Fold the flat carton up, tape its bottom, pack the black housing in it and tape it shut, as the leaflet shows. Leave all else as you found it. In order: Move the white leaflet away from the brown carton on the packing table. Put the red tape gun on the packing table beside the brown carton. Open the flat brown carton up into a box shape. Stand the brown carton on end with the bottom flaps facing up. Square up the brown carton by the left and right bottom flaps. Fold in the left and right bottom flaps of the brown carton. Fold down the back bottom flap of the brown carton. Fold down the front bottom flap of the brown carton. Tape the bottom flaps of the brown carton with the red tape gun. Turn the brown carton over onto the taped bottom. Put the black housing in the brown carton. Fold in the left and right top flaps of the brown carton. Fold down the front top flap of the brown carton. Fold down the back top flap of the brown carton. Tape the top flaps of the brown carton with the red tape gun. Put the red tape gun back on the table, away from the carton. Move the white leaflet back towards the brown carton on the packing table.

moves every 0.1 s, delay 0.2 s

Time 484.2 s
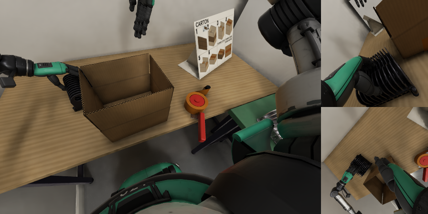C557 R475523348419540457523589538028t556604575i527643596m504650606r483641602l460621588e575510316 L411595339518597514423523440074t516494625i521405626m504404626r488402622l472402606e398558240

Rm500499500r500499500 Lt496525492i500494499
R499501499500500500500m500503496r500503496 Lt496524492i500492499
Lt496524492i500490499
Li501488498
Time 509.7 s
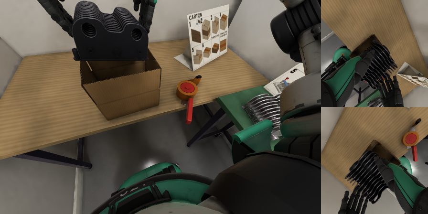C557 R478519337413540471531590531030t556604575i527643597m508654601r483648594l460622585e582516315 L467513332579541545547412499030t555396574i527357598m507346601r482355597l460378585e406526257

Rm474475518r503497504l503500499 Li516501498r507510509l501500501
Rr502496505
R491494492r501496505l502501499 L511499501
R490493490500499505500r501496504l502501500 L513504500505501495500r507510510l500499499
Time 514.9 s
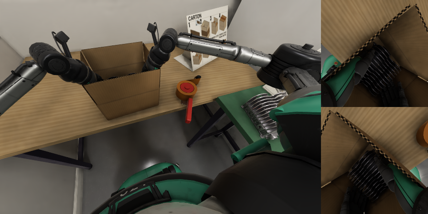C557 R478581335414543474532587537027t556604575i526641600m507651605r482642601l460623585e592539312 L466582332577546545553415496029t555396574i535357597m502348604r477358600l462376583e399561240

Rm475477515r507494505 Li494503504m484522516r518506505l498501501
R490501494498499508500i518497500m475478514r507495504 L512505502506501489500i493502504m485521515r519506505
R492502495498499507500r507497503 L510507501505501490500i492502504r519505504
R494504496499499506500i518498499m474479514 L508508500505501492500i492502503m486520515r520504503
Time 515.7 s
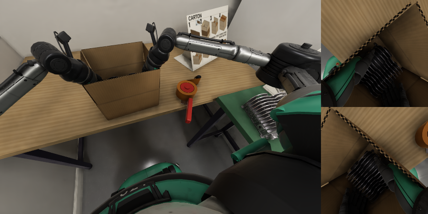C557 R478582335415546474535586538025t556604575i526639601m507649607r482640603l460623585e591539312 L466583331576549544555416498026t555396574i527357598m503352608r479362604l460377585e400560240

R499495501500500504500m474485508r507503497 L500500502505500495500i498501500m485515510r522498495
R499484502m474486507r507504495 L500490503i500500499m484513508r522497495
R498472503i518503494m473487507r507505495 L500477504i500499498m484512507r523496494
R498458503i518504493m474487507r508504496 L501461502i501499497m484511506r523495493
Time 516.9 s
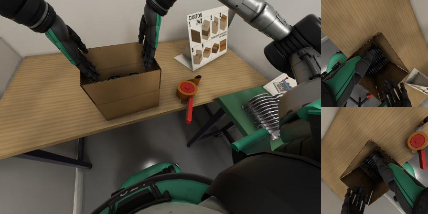C557 R479536337414544474533586539028t556604575i527643597m499650606r482645597l460623585e587526314 L465538331577544546552415495028t555396574i527356597m502350606r483355597l460377585e400544250

R522463506 L479464490
R521476507 L480477491
L490489495
R502498501
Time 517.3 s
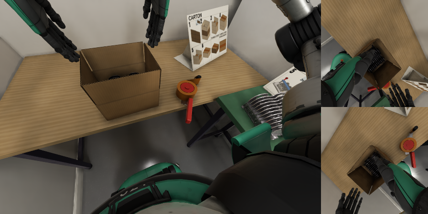C557 R487523339414544474533586539029t556604575i527643597m504653602r482645597l460623585e589520313 L458525327577544546552415494030t555396574i527356597m504347602r483355597l460377585e399537250

hold
hold
hold
hold
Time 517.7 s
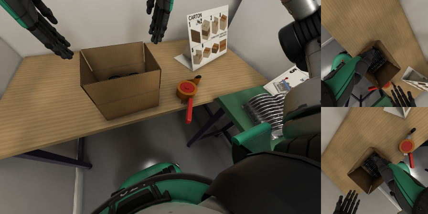C557 R487523339414544473532586539029t556604575i527643597m504653602r482645597l460623585e589520313 L458525327577544545552415494030t555396574i527356597m504347602r483355597l460377585e398536250

hold
L501501500
hold
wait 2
Lt506503501i500501501
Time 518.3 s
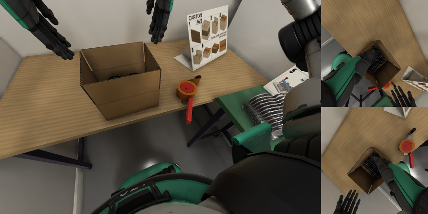C557 R487523339414544473532586539029t556604575i527643597m504653602r482645597l460623585e589520313 L458525327577544545552415494030t555396574i527356597m504347602r483355597l460377585e398537250

Lt525524511i498504504m500503503r500501501
Lt528557527i496509507m500510505r501504504l502499499
Lt504587537i495510507m500515505r503508505l505498499
Lt460599528i497509505m500518502r504508504l508498498
Lt434584505r503509503l507499499
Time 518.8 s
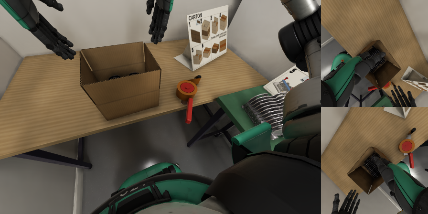C557 R487523339414544473533586539029t556604575i527643597m504653602r482645597l460623585e589520313 L458525327577544545552415494075t583451602i523366604m504358608r484360601l462376584e398537250

Lt449549493l504499499
Lt474522489
hold
Lt496503496
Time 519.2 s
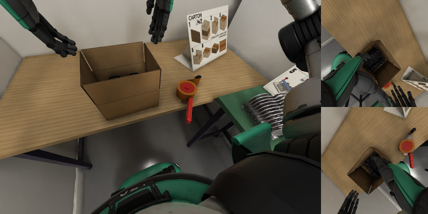C557 R487523339414544473532586539029t556604575i527643597m504653602r482645597l460623585e589520313 L458525327577544545552415494096t518535608i521371607m504370608r487369604l469375583e398537250

Rt504498501i499498502m500499501 Lt498501499
Rt520479513i498489511m500492507r501497503l500499501
Rt520450532i496479519m500481516r502488511l502496505
Rt495423544i495472521m500466519r504478518l506491510
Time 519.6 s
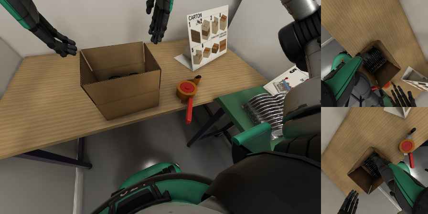C557 R487523339414544473532586539031t563598578i526640601m504651604r482644598l460623585e589520313 L458525327577544545552415494096t515536606i521371607m504370608r487369604l469375583e398537250

Rt451412537i496473516m500467515r504470519l510485514
Rt446438518m499478507r503477512l508489510
Rt459462501m500488502r502485506
Rl503495503
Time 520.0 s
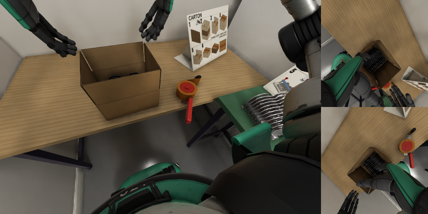C557 R487523339414544473532586539091t534504626i521608623m504613625r487613620l469609599e589520313 L458525327577544545552415494096t515536606i521371607m504370608r487369604l469375583e398537250

Rt492492498m500497500l502498502
Rr500499500e497505502
Re493514505
Re489521507
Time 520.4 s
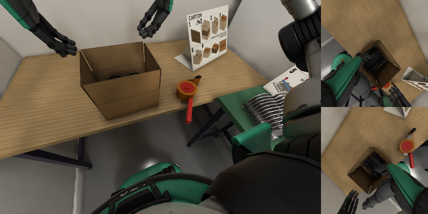C557 R487523339414544473532586539096t515487623i521606624m504607625r488607622l472604602e589521313 L458525327577544545552415494096t515536606i521371607m504370608r487369604l469375583e398537250

Re485524508
Re484524507
Re483524506
Re480524506
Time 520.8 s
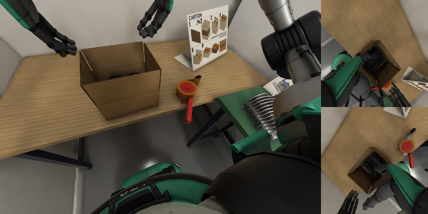C557 R487523339414544473533586539096t515488623i521606624m504607625r488607621l472605602e583530316 L458525327577544546552415494096t515536606i521371607m504370608r487369604l469375583e399537250

Re478524505
Re480520503
hold
hold
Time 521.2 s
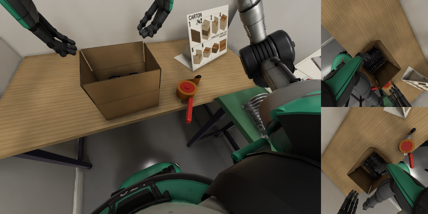C557 R487523339414544473532586539096t515487623i521606624m504607625r488607621l472605602e575539318 L458525327577544545552415494096t515536606i521371607m504370608r487369604l469375583e399537250

L500500499
hold
Rt500501500m500499500r500499500 Li500500501m500500501r500501501l500501501
R495507511502500504500t500507501i500494501m500493500r500494500l500496503e508503498 L502501500502503502500t500494506i500506506m500506506r500506505l502505506
R489517527505500511500t500512501i500489501m500488500r500488500l500491505e514510495 L505503500506509505500t500488510i500512510m500512510r500512510l503509510
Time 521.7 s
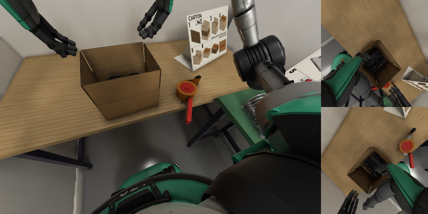C557 R487523339414544473533586539096t515488623i521606624m504607625r488607621l472605602e574540318 L458526327577544545552415494096t515536606i521370607m504370608r487369604l469375583e398537250

R488524537509499515500t500515501i500488500m500488500r500488500e514519492 L507505500508514507500t500489509i500513510m500513510r500512510l502509509
R491523538512497514500t500514500i500489500m500488500r500488500l500491504e509523492 L508505501509515508500t500491506i500513509m500513509r500512509l501510509
R496518535514495511500t500513500i500488500m500488500r500488500l500489503e504521493 L507504501509515508500t500494503i500513508m500513508r500513508l500511509
R500514534516493507500t500513500i500487500m500488500r500488500l500489502 L507505501509515508500t500496502i500514507m500513505r500514505l500510508
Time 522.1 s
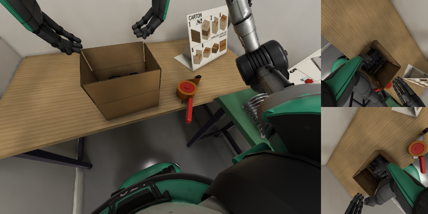C557 R482531352408532475516586549072t515504624i521591625m504592625r488592622l472594607e579546315 L460527327580547537557421477096t515524617i521384619m504384620r487383616l472386595e398538249

R503509531517491504500t500513500i500488500m500488500r500488500l500489500 L507504501510515508500t500496502i500515504m499513503r500514503l500510506
R506506528516490502500t500511500i500488500m500488500r500488500l500489500 L508505501509514508500t500494503i500512502m499511501r500511501l501510505
R508502524516489500500t500509500i500488500m500488500r500488500l500489500 L508505501509514508500t500492504i500510500m500512500r500512500
R509500521515488499500t500509500i500488500m500488500r500488500l500488500 L508505500509515508500t500490504i500510500m500511500r500512500l500502501
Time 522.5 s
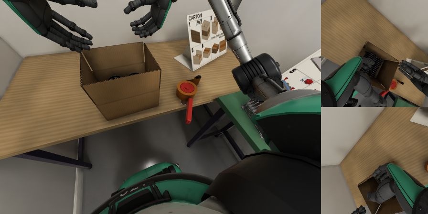C557 R482535363409530471504575566044t515518624i521577625m504578625r488578622l472580609e579550314 L463529327581552527558431457096t515519620i521402626m504399625r487399622l472398603e398539249

R509498517515488498500t500509500m500488500r500489500l500488500 L507505499509515508500t500488503i500510500m500512500r500512500
R509497515514488497500t500508500i500494500m500495500r500495500l500495500 L507504499509514508500t500490502i500510500m500512500r500512500
R511497514514488497500t500503500i500496500m500496500r500497500l501496500 L507504500509514507500t500491500i500510499m500512499r500512500
R513498513514488497500t500499500i500499500m500499500 L507504500509515507500t500489500i500511500m500512500r500512500e498501498
